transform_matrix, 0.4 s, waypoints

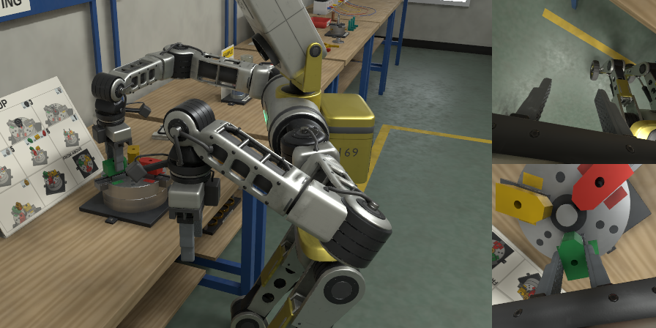R 480 -81 128, 2 -14 -99, -60 79 -13, 30. L 260 420 221, 0 0 -100, -13 -99 0, 62. Base. Camera 211 1190 725, -4 -90 -43, -100 4 2
right matrix: -0.801 -0.598 0.023 0.480 -0.594 0.792 -0.140 -0.081 0.066 -0.125 -0.990 0.128; gripper: 0.030
left matrix: 0.991 -0.135 0.002 0.260 -0.135 -0.991 0.000 0.420 0.002 0.000 -1.000 0.221; gripper: 0.062
base: 0.000 0.000 0.000

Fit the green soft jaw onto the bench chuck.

right matrix: -0.806 -0.592 -0.002 0.480 -0.592 0.806 -0.015 -0.083 0.010 -0.011 -1.000 0.124; gripper: 0.000
left matrix: 0.991 -0.135 0.002 0.260 -0.135 -0.991 0.001 0.420 0.002 -0.001 -1.000 0.222
